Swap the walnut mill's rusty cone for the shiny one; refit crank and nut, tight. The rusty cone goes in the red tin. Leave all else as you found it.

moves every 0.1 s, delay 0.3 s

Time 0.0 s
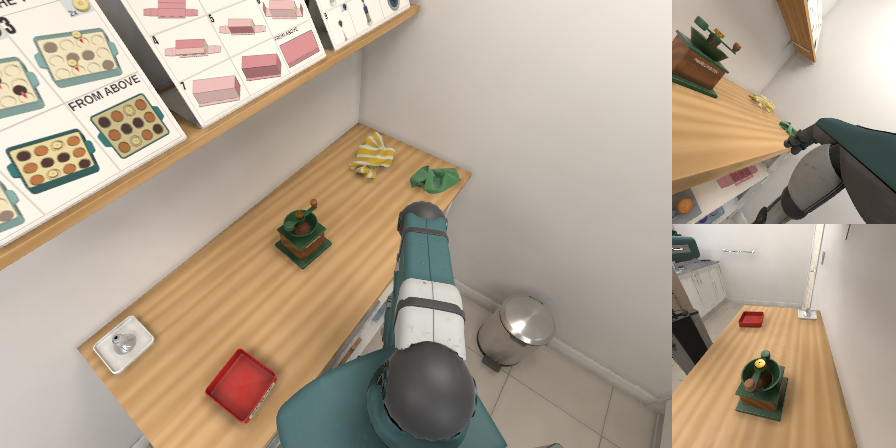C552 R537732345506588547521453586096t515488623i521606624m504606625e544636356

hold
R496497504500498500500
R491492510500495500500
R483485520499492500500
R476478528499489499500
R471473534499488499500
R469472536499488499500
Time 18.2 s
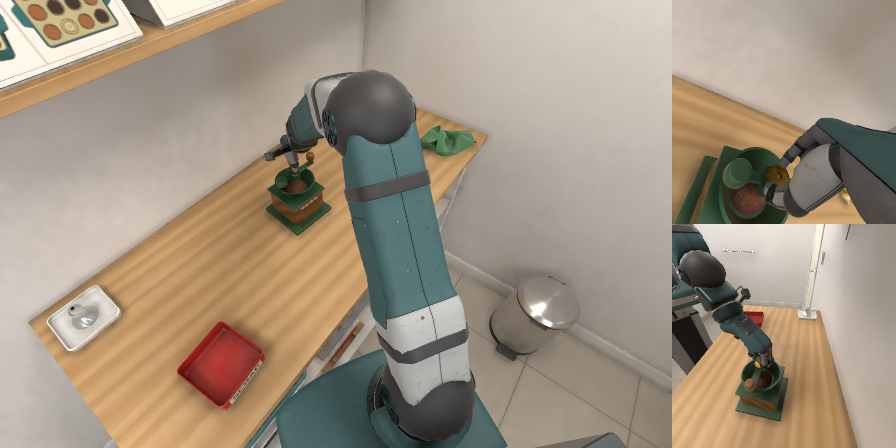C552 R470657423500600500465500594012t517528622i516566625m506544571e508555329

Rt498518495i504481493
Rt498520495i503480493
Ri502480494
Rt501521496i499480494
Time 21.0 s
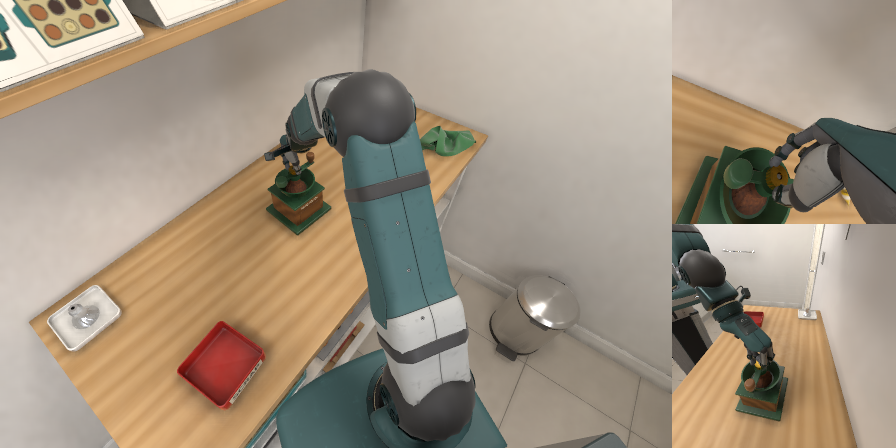C552 R470657423500600500465500594004t504533623i528560625m506544571e508555329

Rt502494500i498506500
Rt510492500i490508500
Rt516492500i485507500
Rt515496500i486503500
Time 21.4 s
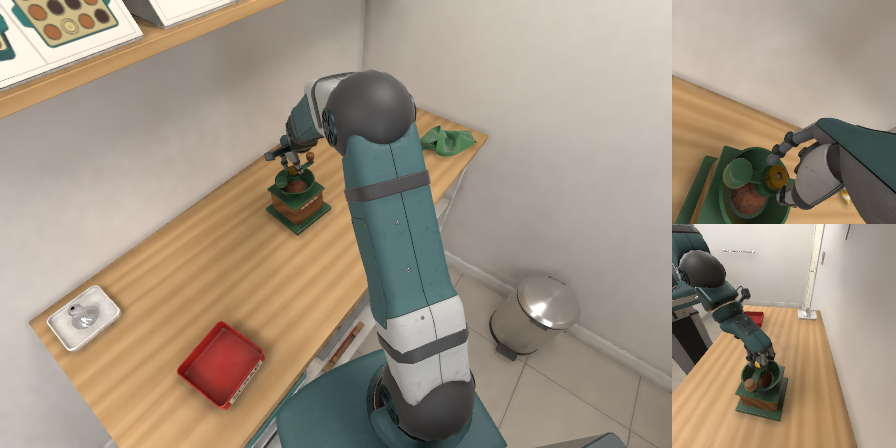C552 R470657423500600500465500594005t499532623i532561625m506544571e508555329

Rt509503499i493496499
Rt504513497i499487497
Rt501519495i502481495
Rt497517495i502482495
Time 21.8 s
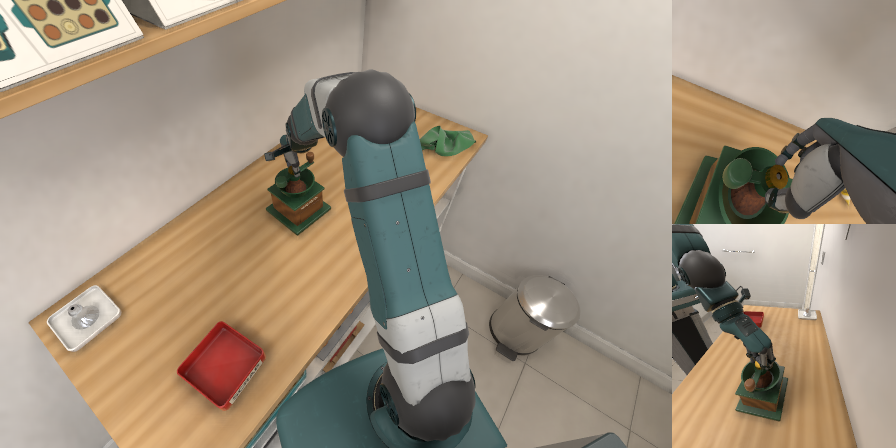C552 R470657423500600500465500594017t514524624i518569625m506544571e508555329

Ri503482495
Rt497517495
Rt497518495i504481494
Rt498519495i504481494
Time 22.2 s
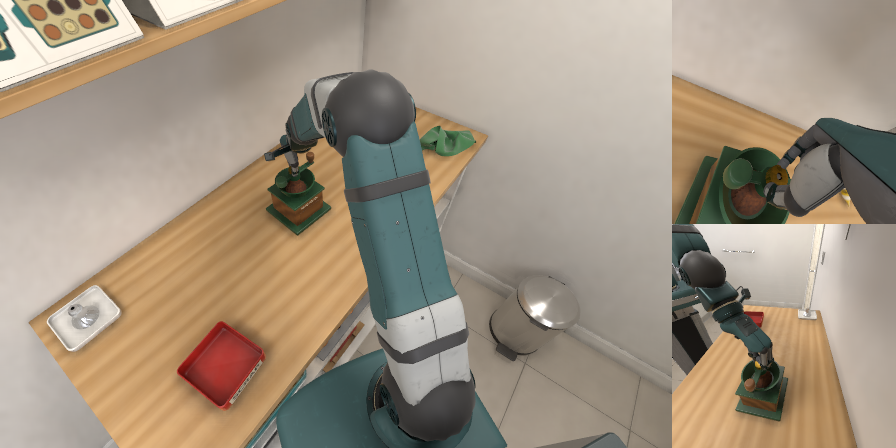C552 R470657423500600500465500594011t515528623i515565625m506544571e508555329

Rt499520495i504481494
Rt500521496i502481494
Rt502521496i499481494
Rt504520496i496482494
